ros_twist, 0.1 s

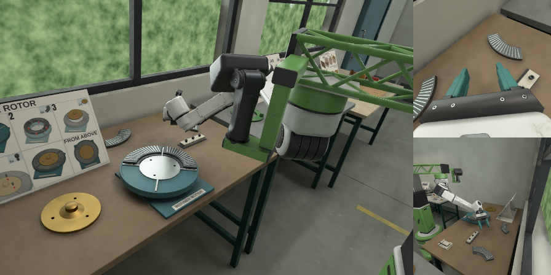R 909 -348 107, 45 -65 -61, -82 -58 1, 62. Base. Camera 309 698 700, 32 -81 -49, -89 -43 13

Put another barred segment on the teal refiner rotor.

twist: {linear: {x: 0.014, y: -0.196, z: 0.003}, angular: {x: -0.05, y: -0.09, z: 0.75}}
gripper: {position: 0.062}
cmd_vel: {linear: {x: 0.000, y: 0.000}, angular: {z: 0.00}}
